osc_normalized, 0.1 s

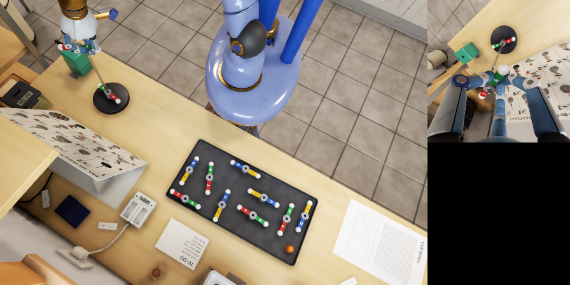R 235 -448 311, -2 -21 -98, 97 22 -7, 8, tips 0 -18 145, 6 7 142, -6 7 142. Base. Camera 677 28 961, -38 -5 -92, -28 96 6

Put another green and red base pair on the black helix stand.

[-0.017, 0.010, -0.015, -0.012, 0.005, 0.000, 1.00, 0.000, 0.000, 0.000, 0.000, 0.000, 0.000, 0.000, 0.000, 0.000, 0.000, 0.000, 0.000]
